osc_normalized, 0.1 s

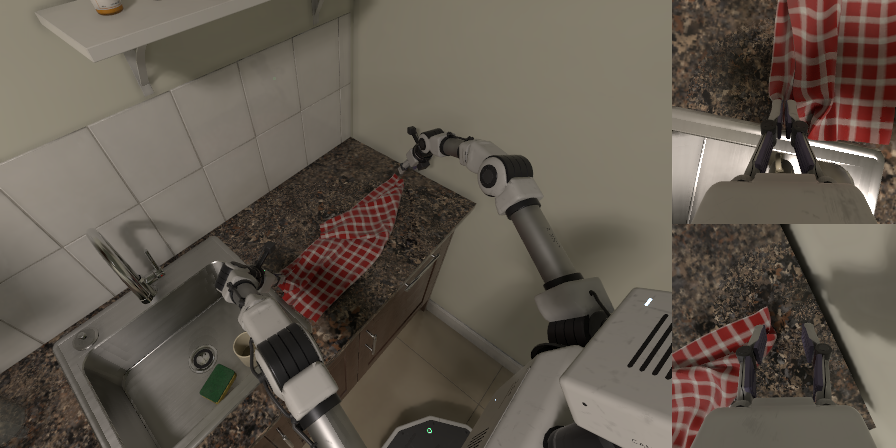R 736 -634 982, 44 -21 -88, -43 -90 0, 46. L 746 -2 954, 10 -58 -81, -99 -17 0, 3. Camera 232 248 1835, 46 -45 -76, -72 -69 -3

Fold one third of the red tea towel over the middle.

[0.003, 0.050, 0.021, -0.001, 0.001, 0.077, -0.17, 0.000, 0.000, 0.000, 0.000, 0.000, 0.000, 1.00]
